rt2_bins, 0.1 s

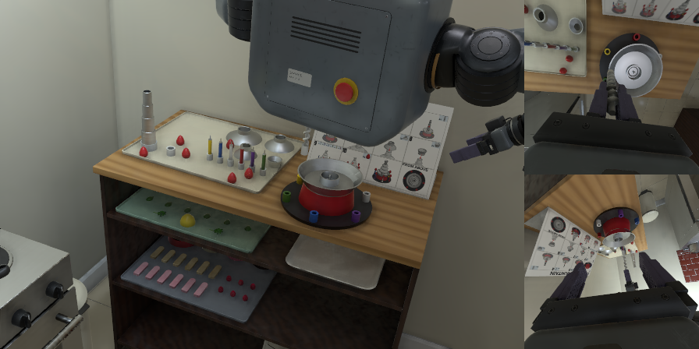R 376 -182 309, 7 76 -64, -100 9 0, 94. L 366 257 289, 9 1 -100, 12 -99 0, 20. Base. Camera -896 -429 861, 73 48 -49, 58 -81 7

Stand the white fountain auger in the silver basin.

0 128 128 128 128 128 128 0 130 114 128 129 128 119 255 128 128 128
